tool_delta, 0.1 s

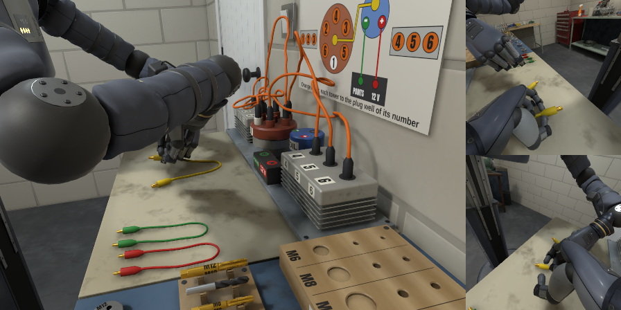R -160 242 597, -39 90 -19, -45 0 89, 12, tips 18 28 107, 17 66 108, 7 43 74, -10 40 66, -22 39 60. L -195 305 744, -49 87 -3, -5 0 100, 2, tips 18 -34 106, 20 -58 108, 6 -45 63, -10 -43 55, -22 -41 51. Base. Camera 321, -2 37 93, 100 6 0

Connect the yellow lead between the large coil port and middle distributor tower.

R489531521501505487499t500500500i500500500m500500500r500500500l500500500 L500500500500500500498t501490495i501511494m500501500r500500500l501501501 B500500500
